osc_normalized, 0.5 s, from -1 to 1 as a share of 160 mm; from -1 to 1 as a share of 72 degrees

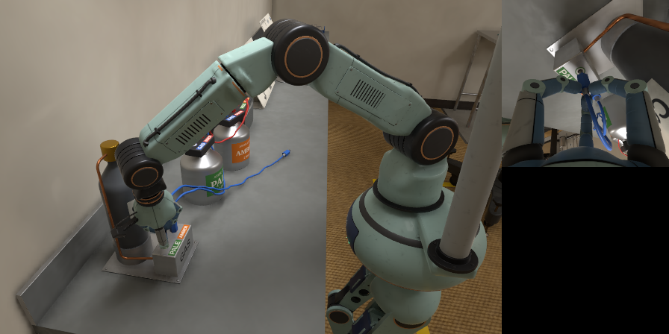R 555 208 938, 7 -28 -96, 50 -82 28, 13, tips 0 -15 132, 12 7 132, -11 9 132. Base. Camera 228 778 1516, 16 -83 -53, -98 -20 1

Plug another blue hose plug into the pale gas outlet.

[0.001, -0.002, -0.071, 0.000, 0.000, 0.000, 1.00, 0.000, 0.013, -0.006, -0.007, -0.007, -0.007, 0.006, -0.013, -0.013, 0.000, 0.000, 0.000]
